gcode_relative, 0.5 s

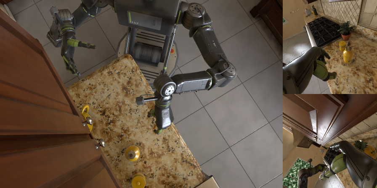R 397 -163 408, 30 94 13, 95 -31 1, 96, tips 15 -12 123, 21 106 124, 4 106 125, -13 107 122, -28 104 102. L 567 150 277, 21 -29 -93, -81 -59 0, 35, tips 15 -13 124, 15 -80 125, 7 -44 74, -10 -40 66, -21 -39 59. Camera 612 124 1372, -14 -5 -99, -24 97 -1

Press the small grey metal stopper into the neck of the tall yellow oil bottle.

T1 G91 G1 X0.3 Y0.2 Z-0.1
T2 G91 G1 X-2.1 Y0.2 Z0.1 A-0.3 B0.0 C0.1 S34.8
